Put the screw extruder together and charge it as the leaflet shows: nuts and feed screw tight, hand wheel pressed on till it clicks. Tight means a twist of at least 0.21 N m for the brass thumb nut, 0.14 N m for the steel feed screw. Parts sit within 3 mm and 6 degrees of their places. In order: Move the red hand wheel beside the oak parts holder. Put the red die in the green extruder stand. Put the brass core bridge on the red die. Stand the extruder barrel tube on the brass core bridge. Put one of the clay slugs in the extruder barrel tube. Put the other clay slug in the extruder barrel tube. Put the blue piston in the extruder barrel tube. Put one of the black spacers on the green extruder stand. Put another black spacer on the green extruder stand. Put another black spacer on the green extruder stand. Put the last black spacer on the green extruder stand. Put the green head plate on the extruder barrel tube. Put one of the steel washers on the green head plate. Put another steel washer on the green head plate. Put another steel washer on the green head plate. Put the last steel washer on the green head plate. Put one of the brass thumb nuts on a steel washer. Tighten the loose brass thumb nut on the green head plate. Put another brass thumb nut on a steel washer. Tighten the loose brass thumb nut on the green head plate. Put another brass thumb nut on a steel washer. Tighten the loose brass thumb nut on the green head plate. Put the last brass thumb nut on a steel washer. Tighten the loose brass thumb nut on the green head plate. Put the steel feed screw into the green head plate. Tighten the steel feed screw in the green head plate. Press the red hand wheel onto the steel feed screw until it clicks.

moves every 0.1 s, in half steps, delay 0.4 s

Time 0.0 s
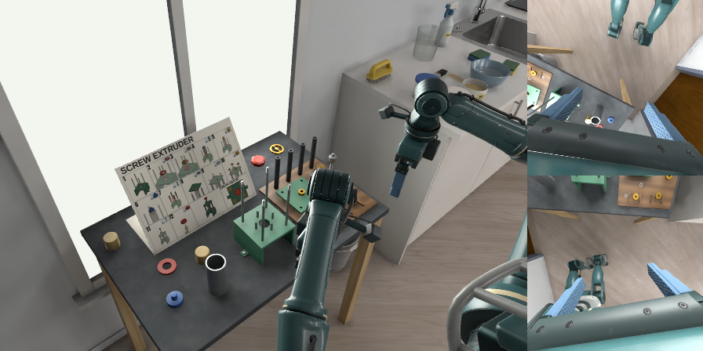C543 R584663423500600499555500584110e650636402 L530673370500600499445500417110e515648302

hold
L490500488500498500500
L474502472500496500500e479488464
L455504452500492500500e471476439
L441504436500486500500e468470420
L432504429500482500500e465478413
L429504426500480500500e464492417
L429504426500478500500e466502420
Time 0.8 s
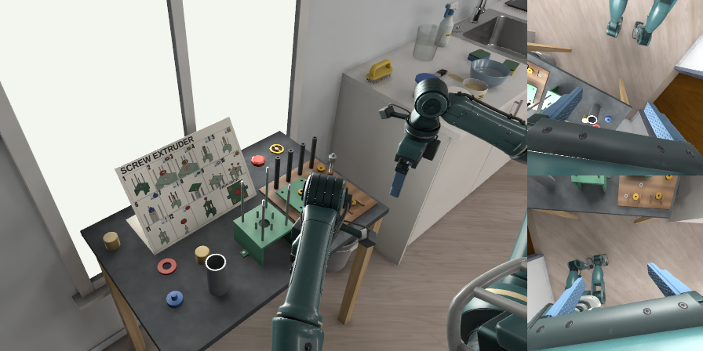C543 R584664423500600499555500584110e650636402 L524674364500600499447499415110e511646295

L431506424500476500500e478494420
L431506424500476500500e484496421
L431504426500476500500e483506426
L429504426500476500500e482514432
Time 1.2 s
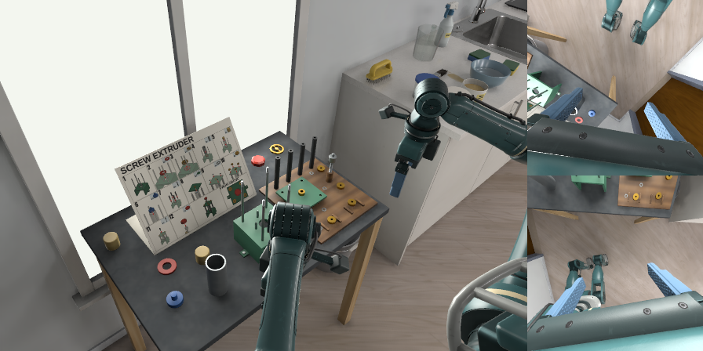C543 R584664423500600499555500584110e650636402 L511675350500600500459500409110e505643281

L429504426500476500500e486516435
L429506424500476500500e489516440
L429506424498478500500
L432506429498482500500e500508449
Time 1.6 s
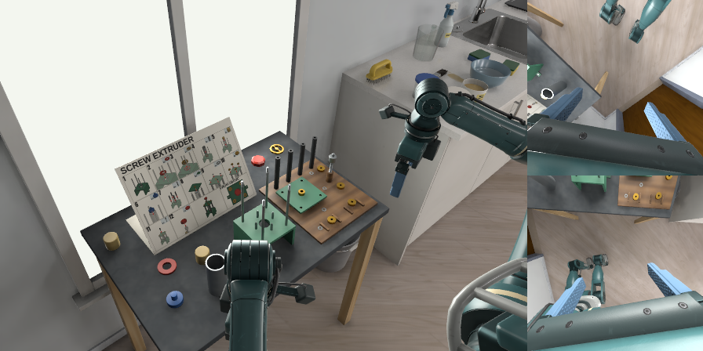C543 R584663423500600499555500584110e650636402 L493676332500600500478500402110e500644260

L437504435500484502500e505500454
L450502446500488502500e504504464
L462504460500492500500e499508478
L475502476
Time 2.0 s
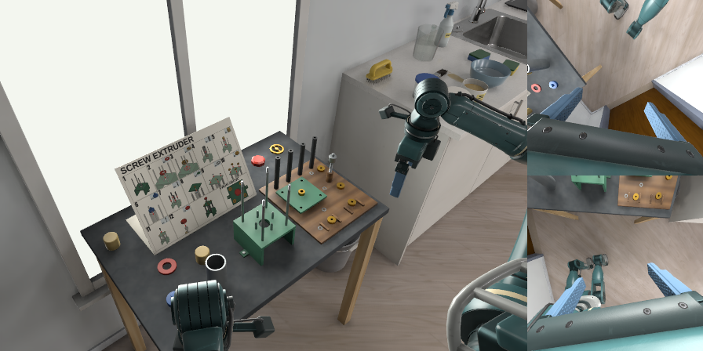C543 R584663423501600499555500584110e650636402 L478677315501600500495500400110e498647247

L489500490
hold
hold
hold
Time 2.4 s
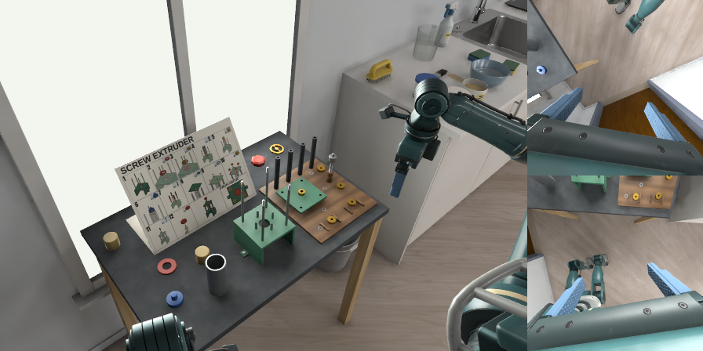C543 R584663423501600499555500584110e650636402 L469678306501600501501501400110e498648241

hold
R504500503500502500500
R509502507500504502500
R516504515499506504500
R523506518499508506500e521508497
R529508523497510506500e527510494
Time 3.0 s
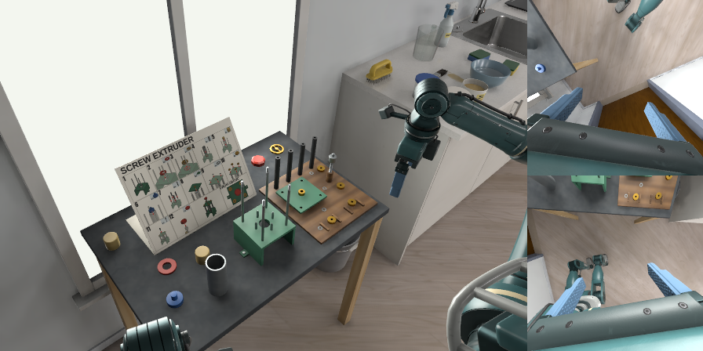C543 R584663423501600499555500584110e650636402 L469678306500600500501500400110e498648241

R532508525497512506500e529514498
R536514530497514508500e535520499
R542520531496516510500e538526500
R544524531494516509500e540532500
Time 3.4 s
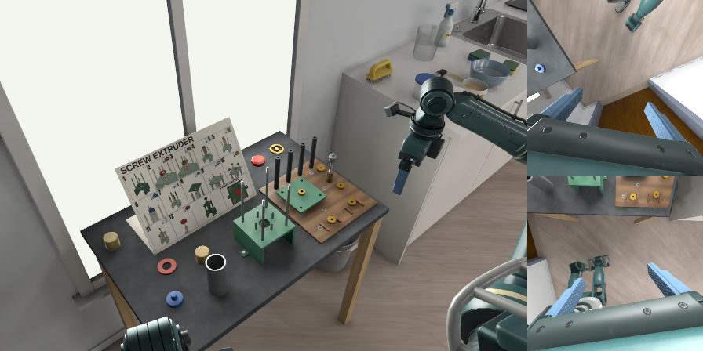C543 R587664426498600499559502581110e653638402 L469678306500600500501500400110e498648241

R545530533494516511500e540536502
R545538535492518511500e540542502
R541546533490516511500e538546504
R538552530488514510500e535550508
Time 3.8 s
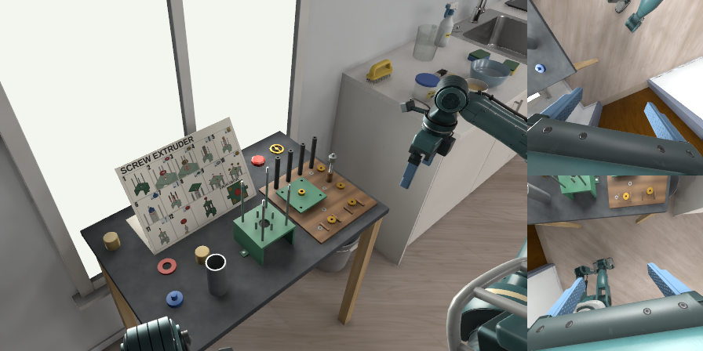C543 R596668433491599496567509573110e663644402 L469678306500600500501500400110e498648241

R532560527488514512500e533556509
R523566524488512512500
R511570520486508510500
R499574516484504510500e511562518
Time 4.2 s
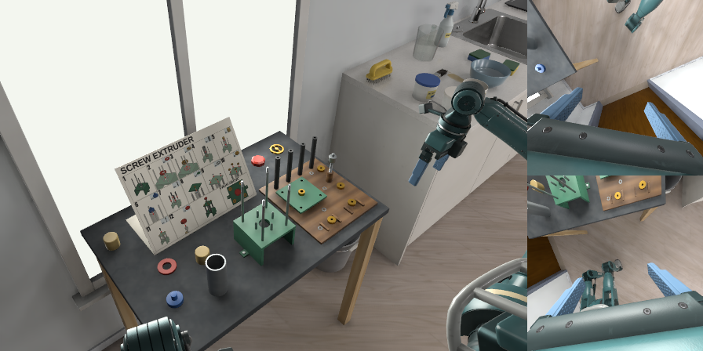C543 R606677440481598491575520563110e672655403 L469678306500600500501500400110e498648241

R488576510486502510500e504568523
R475576504487500508500e496566526
R464574500487496506500e485560528
R452570494489492504500e477556531
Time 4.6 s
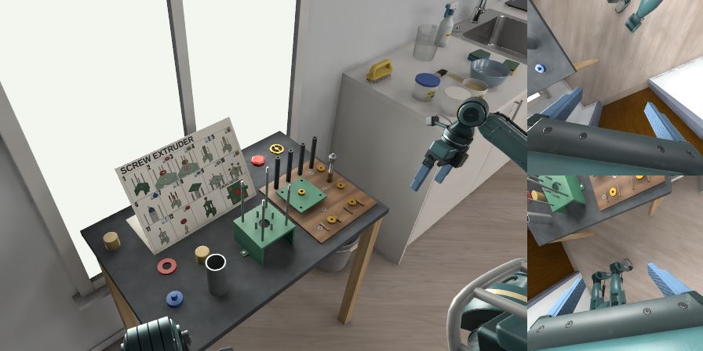C543 R610689445472595484577532555110e676664405 L469678306500600500501500400110e498649241

R445564489491490503500e471550532 L500500500
R437556486493488503500e467536529
R434550481496486501500e463528529
R432540481500484498500
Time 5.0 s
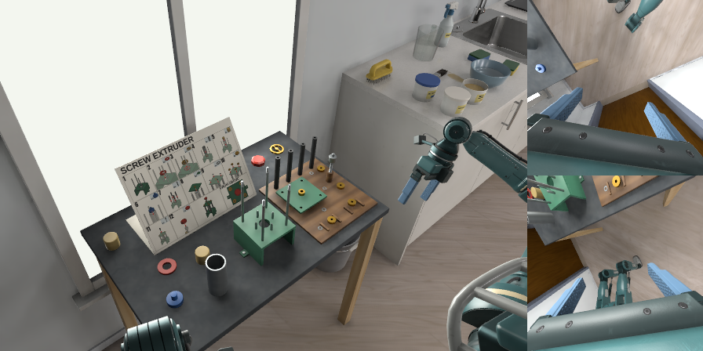C543 R604708446466590473574544552110e674682412 L469678306500600500501500400110e498648241

R436532482503484496500e453520529
R444524483505484495500e456504523 Le500496498
R450516486509484493500e456494521 Le502498500
R451506490513484492500e452486521 Le504500501
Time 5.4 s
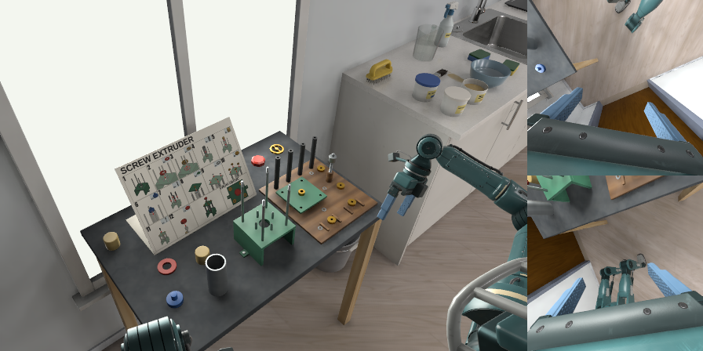C543 R590720443468588466568547557110e665689419 L469678306500600500501500400110e498648241

R457502493514484490500e453480517
R468498499514486490500e462478512
R475494504516488490500e466472509
R479490507518492491500e470474507
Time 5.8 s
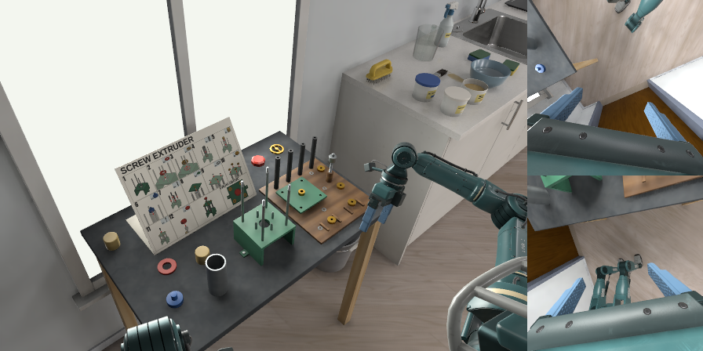C543 R580724440474590466563543565110e658690422 L469678306500600500501500400110e499648241

R485486508518494491500e475472504
R488486510516494490500e477470502
R492484513516494490500e480470501
R494484513516496490500e482468499
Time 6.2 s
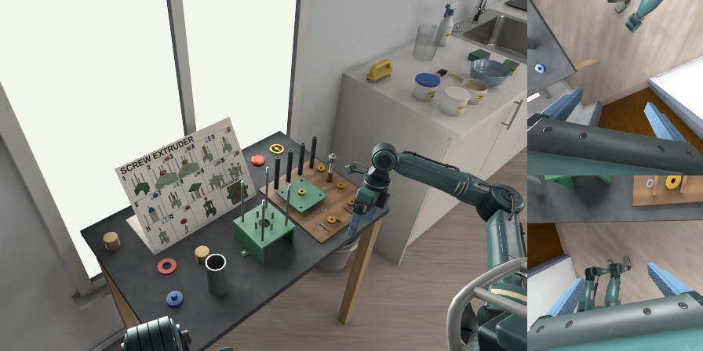C543 R571724439486596475558529577110e647683426 L469678306500600500501500400110e499648241

R496484514515496492500e486472498
R500484512513498494500e490474496
R500484510511498494500e492478497
R500486510509500495500e494482497
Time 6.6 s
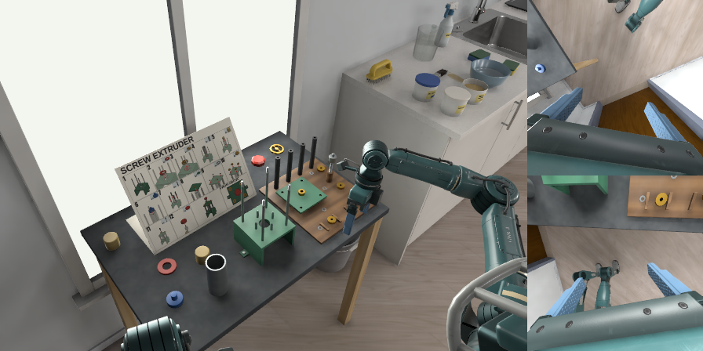C543 R569721442494599487556515582110e642676426 L469678306500600500501500400110e499648241

R501490508507500497500e496486497
R503492507507500497500e498490498
R501496504e500494498
R500498502
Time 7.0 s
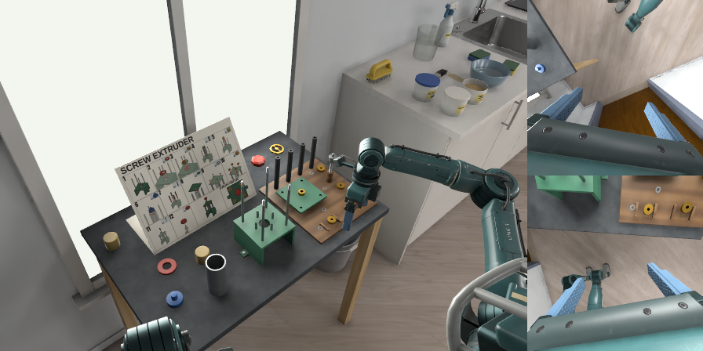C543 R568717444499600496555504584110e640671426 L469678306500600500501500400110e499648241

hold
hold
hold
B503498500
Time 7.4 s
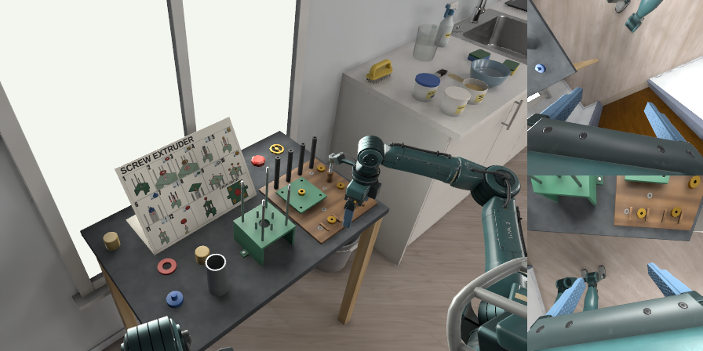C543 R569716446500600500555500584110e640670425 L469678306500600500501500400110e499648241

B508494501
B515489501
B521485502
B528481503
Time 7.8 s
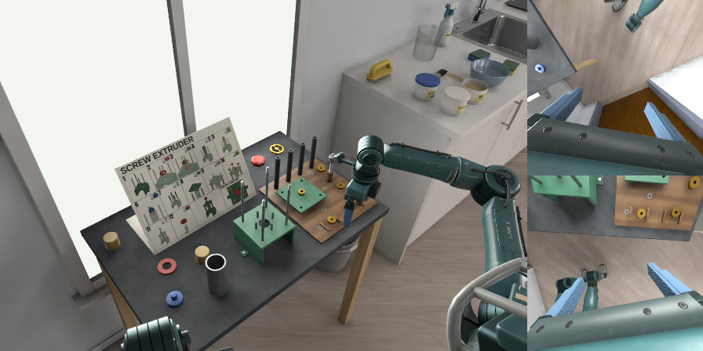C543 R569716446500600500555500584110e640670426 L469678306500600500501500400110e499648241

B533476503
B538472503
B542470504
B546468504
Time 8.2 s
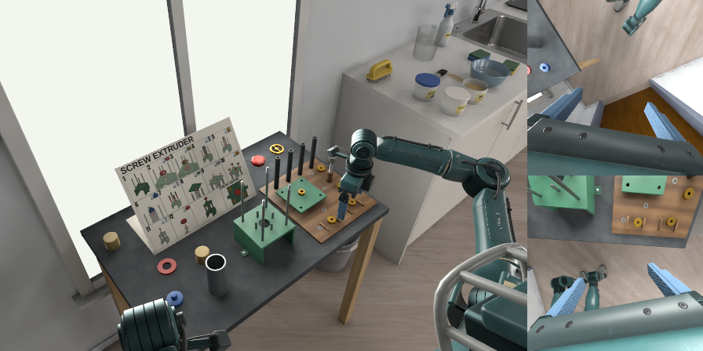C543 R564716456500600500554500584110e635670436 L465678315500600501502501400110e495648251

B549466504
B551464505
B551463505
B551463505
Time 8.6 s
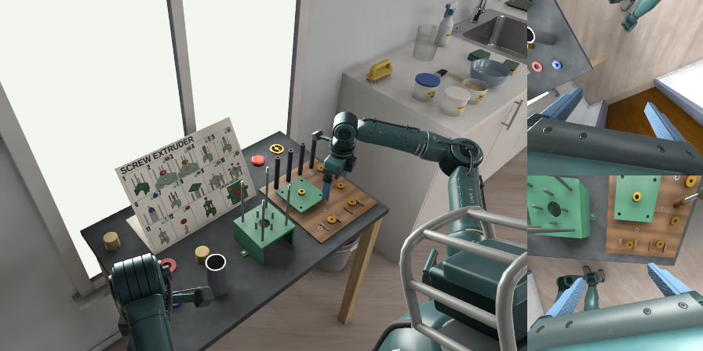C543 R554716476500600500553500584110e626670457 L457678335500600500503500400110e488648270

B551464505
B549465504
B546467504
B543469504
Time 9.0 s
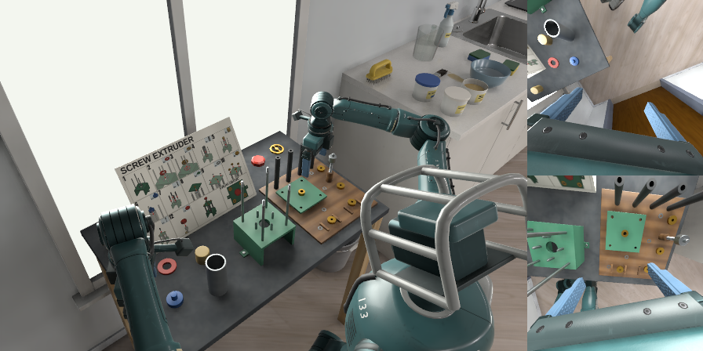C543 R542716501500600499552500585110e614670483 L446678359500600500504500400110e478648295

B539472504
B534475503
B529479503
B523484502
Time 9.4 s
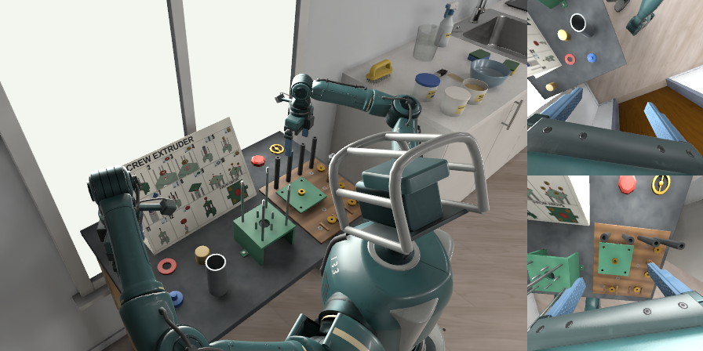C543 R530716524500600499551500586110e602670507 L436678380500600500506500400110e469648317

B517489501
B510493501
hold
hold
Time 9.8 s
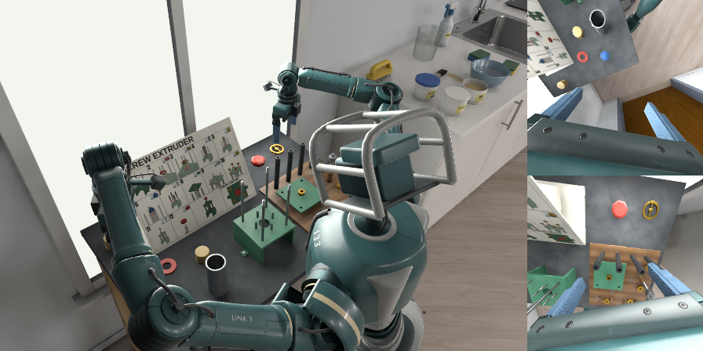C543 R523716538501600499550500586110e596670520 L431678393500600500506500400110e464648328

hold
hold
hold
hold
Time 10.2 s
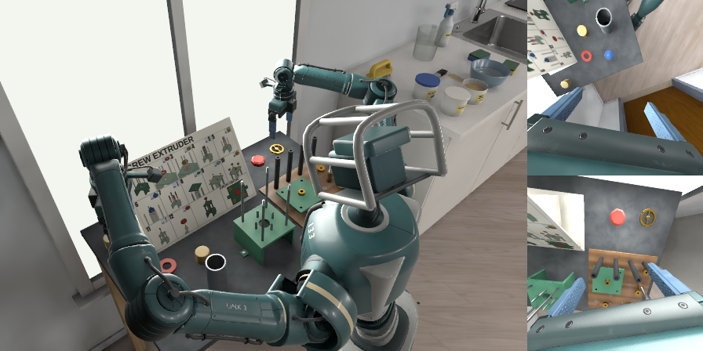C543 R521716541501600499550500586110e593670525 L429678397500600500507500400110e462648333

hold
R493518509500502500466
R485540520500504500500
R475560530500506500500
R470572538500508500500
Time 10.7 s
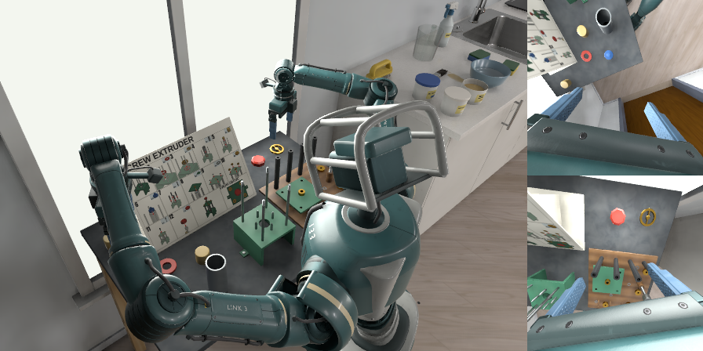C543 R521716541500600500550500586110e593670525 L429678396500600500507500400110e462648333

R467578541502510500500
R467580541502512502500e455514505
R467580541502512502500e451514502
R467580541502512500500
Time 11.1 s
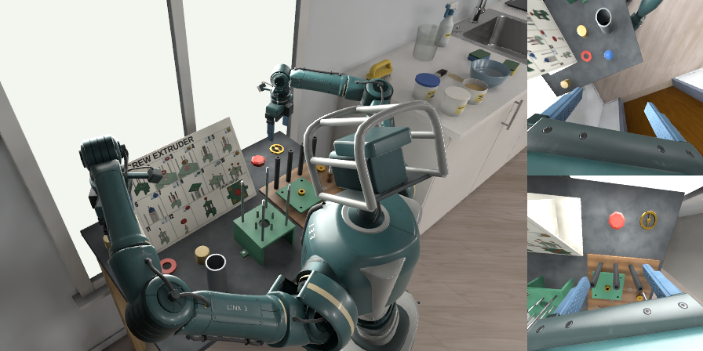C543 R517725546501600499553500585084e587672526 L429678396500600500507500400110e462648333

R467582541502512500500
R467582541500512502500
R472576534500510502500
R478570527502506500500
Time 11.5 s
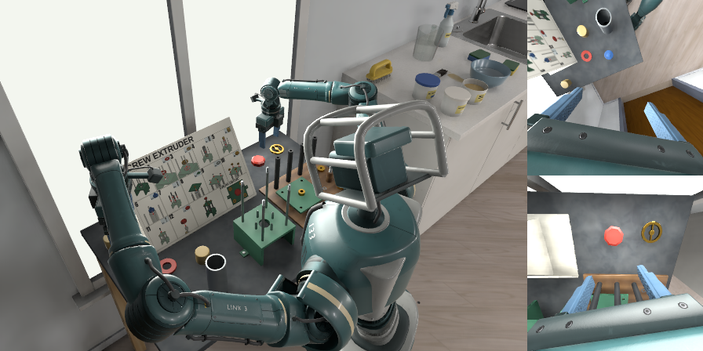C543 R510743555500600500561500580076e576676527 L429678396500600500507500400110e462648333

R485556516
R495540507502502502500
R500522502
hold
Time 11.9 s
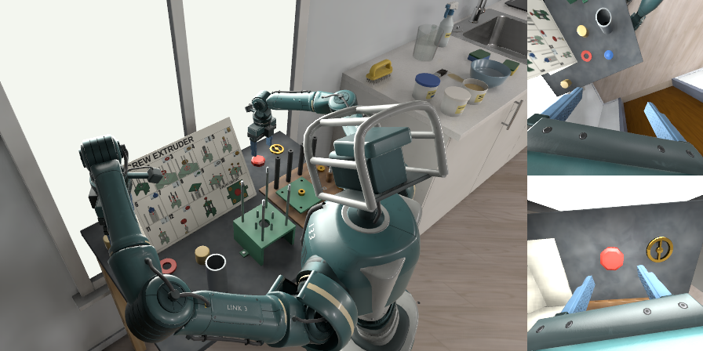C543 R504758562501600499566500575076e566683526 L429678396500600500507500400110e462648333

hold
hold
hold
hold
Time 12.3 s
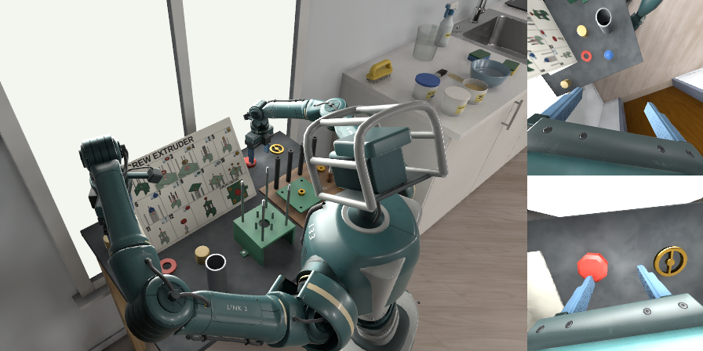C543 R502768565500600500568500573076e562689526 L429678396500600500507500400110e462648333

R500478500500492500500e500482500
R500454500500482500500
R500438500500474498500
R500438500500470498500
